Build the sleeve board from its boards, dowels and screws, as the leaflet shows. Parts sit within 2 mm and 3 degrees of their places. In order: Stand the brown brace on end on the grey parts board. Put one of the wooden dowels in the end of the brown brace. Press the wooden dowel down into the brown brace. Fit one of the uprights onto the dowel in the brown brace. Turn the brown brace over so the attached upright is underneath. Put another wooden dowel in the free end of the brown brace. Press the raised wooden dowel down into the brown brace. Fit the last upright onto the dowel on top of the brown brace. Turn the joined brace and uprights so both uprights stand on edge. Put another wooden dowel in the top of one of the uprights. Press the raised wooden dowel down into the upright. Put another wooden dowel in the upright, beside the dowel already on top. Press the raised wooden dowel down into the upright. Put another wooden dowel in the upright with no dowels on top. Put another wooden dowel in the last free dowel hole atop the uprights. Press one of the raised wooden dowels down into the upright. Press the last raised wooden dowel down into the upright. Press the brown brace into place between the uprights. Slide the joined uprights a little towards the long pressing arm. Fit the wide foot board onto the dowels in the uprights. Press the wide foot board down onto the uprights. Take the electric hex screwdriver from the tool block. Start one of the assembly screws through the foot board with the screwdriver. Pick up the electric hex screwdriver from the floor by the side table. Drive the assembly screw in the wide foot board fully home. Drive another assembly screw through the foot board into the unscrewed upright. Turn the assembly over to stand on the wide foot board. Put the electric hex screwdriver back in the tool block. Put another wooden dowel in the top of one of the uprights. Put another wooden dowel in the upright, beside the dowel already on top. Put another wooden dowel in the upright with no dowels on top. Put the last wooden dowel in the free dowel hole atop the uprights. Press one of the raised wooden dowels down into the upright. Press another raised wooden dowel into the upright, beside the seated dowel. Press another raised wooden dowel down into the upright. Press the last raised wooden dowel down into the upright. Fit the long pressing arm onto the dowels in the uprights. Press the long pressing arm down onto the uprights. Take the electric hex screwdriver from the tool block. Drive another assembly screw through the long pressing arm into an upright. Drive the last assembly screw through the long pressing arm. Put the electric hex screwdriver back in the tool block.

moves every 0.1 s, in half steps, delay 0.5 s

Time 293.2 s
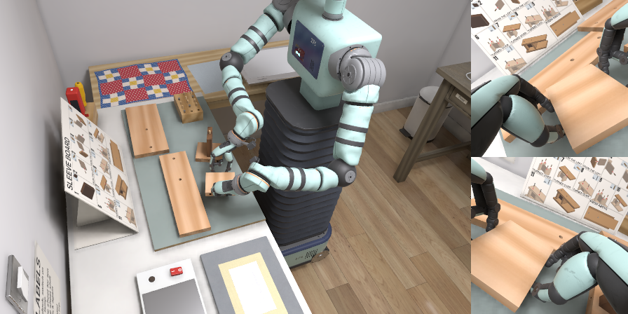C545 R495737469502593464400500497018t514519604i513562605m505536562e501684556 L496733442499593537600497509012t510478604i512443605m505463558e590711445

R493456536500504500500t500494502i500504501m500500497 L492458535502504499500t503500500
R494458538t500493501i500505501 L492458535
R494462541500502500500t500494501i500505501m500500498 L490460534
R492468546503504501500t499494501i499505501m500500502 L489468537501502502500t501501500i500499500m500500502
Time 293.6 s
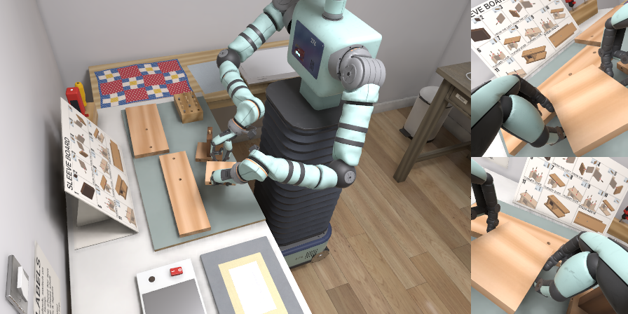C545 R494726474501593464400501499000t514531602i513550603m505536559e498683560 L494723448501593538600497506015t510480604i513442606m505464560e588708442

R491474547t499494501i499506501 L489474544501504502500i500498500
R503500494498498501500m500500505 L504500495500500500500
Rm500500504 Lt500501500
R506502490500500500500m500500502
